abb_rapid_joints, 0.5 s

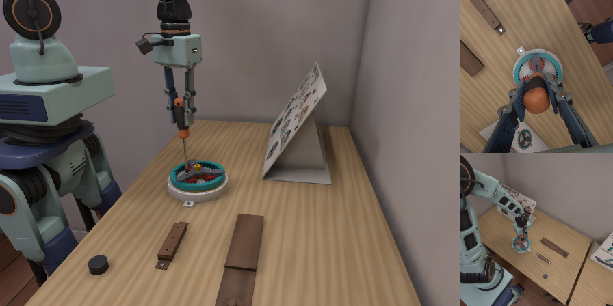R joints -36 16 -34 138 18 30 -82, 343 26 217, 0 0 -100, -94 35 0, 31. Torso joints 450. Base. Camera 600 -701 466, -17 89 -42, 98 19 -1
MoveAbsJ [-36.2,15.9,-33.9,137.8,17.9,30.3,-81.7], vmax, fine, tool0;
g_MoveTo 31.3;
Set_torso [450.5];
Set_base [0.0,0.0,0.0];

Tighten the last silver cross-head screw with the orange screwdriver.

MoveAbsJ [-50.3,19.7,-48.8,138.7,29.4,31.4,-30.1], vmax, fine, tool0;
g_MoveTo 20.1;
Set_base [-0.1,0.1,0.0];
